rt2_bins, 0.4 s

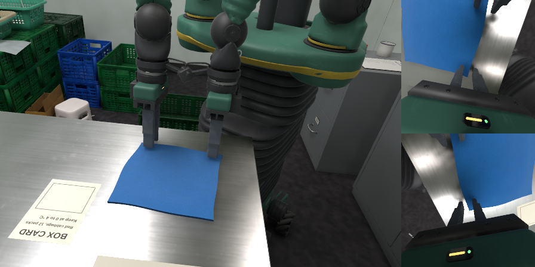R 455 -60 21, 10 5 -99, 89 44 12, 25. L 389 77 21, 10 5 -99, -89 -45 -11, 25. Camera 863 339 407, -71 -45 -54, -58 81 8

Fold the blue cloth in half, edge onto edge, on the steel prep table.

0 128 128 123 128 128 128 197 128 128 122 129 127 128 196
